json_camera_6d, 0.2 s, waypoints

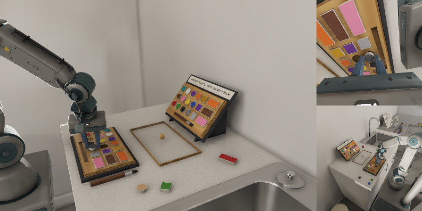R -223 130 813, -1 81 59, -98 10 -15, 27. Base. Camera 447, -4 -93 -36
{"arm": {"position": [-0.223, 0.130, 0.813], "rotation": [0.185, 0.578, -0.795, -0.983, 0.102, -0.154], "gripper": 0.027}, "base": [0.000, 0.000, 0.000]}

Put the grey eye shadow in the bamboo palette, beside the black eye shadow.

{"arm": {"position": [-0.225, 0.133, 0.814], "rotation": [0.185, 0.577, -0.795, -0.983, 0.102, -0.154], "gripper": 0.024}, "base": [0.000, 0.000, 0.000]}
